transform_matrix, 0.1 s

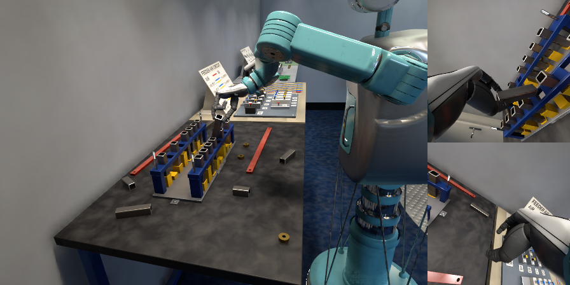R 518 -302 223, -1 0 -100, 94 -34 -1, 28, tips 15 17 124, 15 76 125, 6 43 74. L 566 98 200, 28 48 -83, -94 -5 -35, 9, tips 17 -30 124, 17 -64 125, 7 -45 63. Base. Camera 286 983 502, 30 -87 -39, -95 -30 -8
right matrix: 0.342 0.940 -0.006 0.518 0.940 -0.342 0.001 -0.302 -0.001 -0.006 -1.000 0.223; gripper: 0.028; thumb: 0.015 0.017 0.124; index: 0.015 0.076 0.125; middle: 0.006 0.043 0.074
left matrix: 0.210 -0.937 0.280 0.566 -0.876 -0.053 0.479 0.098 -0.434 -0.346 -0.832 0.200; gripper: 0.009; thumb: 0.017 -0.030 0.124; index: 0.017 -0.064 0.125; middle: 0.007 -0.045 0.063
base: 0.000 0.000 0.000

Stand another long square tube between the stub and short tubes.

right matrix: 0.342 0.940 -0.006 0.517 0.940 -0.342 0.001 -0.302 -0.001 -0.006 -1.000 0.223; thumb: 0.015 0.016 0.124; middle: 0.007 0.044 0.074
left matrix: 0.202 -0.940 0.275 0.566 -0.873 -0.045 0.486 0.099 -0.445 -0.338 -0.829 0.191; gripper: 0.000; thumb: 0.019 -0.059 0.112; index: 0.021 -0.035 0.112
